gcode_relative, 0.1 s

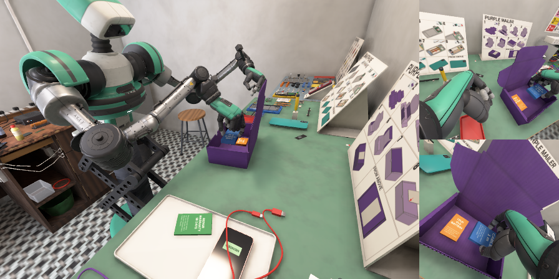R 536 0 84, -1 -1 -100, 100 0 -1, 29, tips 15 16 124, 15 75 125, 6 45 63, -10 42 56, -22 41 51. L 563 247 157, -12 -70 -71, -98 17 0, 0, tips 21 -44 81, 17 -48 124, 6 -43 75, -10 -40 67, -22 -38 60. Base. Camera 696 -570 395, -35 80 -49, 93 36 -8

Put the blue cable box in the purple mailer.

T1 G91 G1 X0.5 Y0.5 Z-13.4 A0.0 B0.0 C0.0 S14.3
